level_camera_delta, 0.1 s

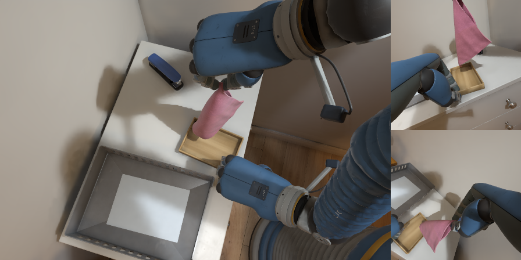R 55 519 278, 2 98 18, -99 -1 17, 0, tips 27 63 197, 31 88 199, 11 72 102, -18 69 91. L 111 787 141, -12 95 30, 93 21 -30, 0, tips 27 -62 198, 30 -88 200, 11 -72 102, -19 -69 90. Camera 817, 0 95 31, 100 0 0

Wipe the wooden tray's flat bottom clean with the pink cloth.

R509500518500523499500t501509497i501493497m500500500r500500500 L500500500500500500500t501494498i501510497m500500500r500500500
